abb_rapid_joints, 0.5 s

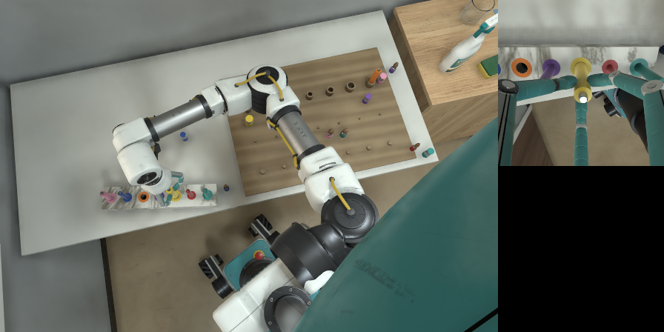R joints 76 18 -82 101 -103 97 58, 407 59 118, -2 -1 -100, -91 -40 2, 14, tips 0 -12 198, 13 8 198, -12 7 199. Torso joints 384. Base. Camera 91 1 1212, 20 -16 -97, -62 -79 0
MoveAbsJ [76.1,18.1,-81.6,101.1,-102.5,97.0,57.5], vmax, fine, tool0;
g_MoveTo 14.0;
Set_thumb [0.0,-11.8,198.3];
Set_index [12.6,7.7,198.4];
Set_middle [-11.7,7.2,198.7];
Set_torso [383.8];
Set_base [0.0,0.0,0.0];

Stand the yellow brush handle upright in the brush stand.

MoveAbsJ [75.1,18.1,-82.4,100.7,-103.6,96.0,57.2], vmax, fine, tool0;
g_MoveTo 0.6;
Set_thumb [0.0,2.3,193.3];
Set_index [-11.5,-4.3,187.4];
Set_middle [13.2,-4.9,187.7];
Set_base [0.0,-0.1,0.0];
